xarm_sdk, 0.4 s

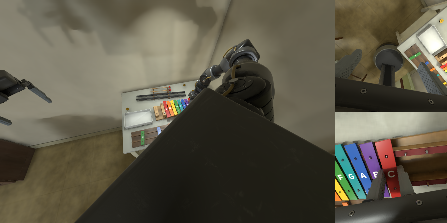R 322 -616 60, 13 17 -98, -56 -80 -22, 24. L 590 102 503, 0 0 -100, 0 -100 0, 110. Base. Head -49 57. Camera 96 -53 819, 36 -41 -84, -75 -66 0
right.set_servo_cartesian([322.2, -616.1, 60.3, -167.4, -0.4, -35.1])
right.set_gripper_position(188)
left.set_servo_cartesian([589.8, 101.7, 503.3, -180.0, 0.0, 0.0])
left.set_gripper_position(850)
base.move(0.0, 0.0, 0.0)
head.move(-48.8, 57.3)

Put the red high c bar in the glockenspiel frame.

right.set_servo_cartesian([321.6, -615.9, 59.5, -167.3, -0.4, -35.1])
right.set_gripper_position(281)
left.set_servo_cartesian([589.7, 102.0, 503.3, -180.0, 0.0, 0.0])
head.move(-48.6, 57.3)
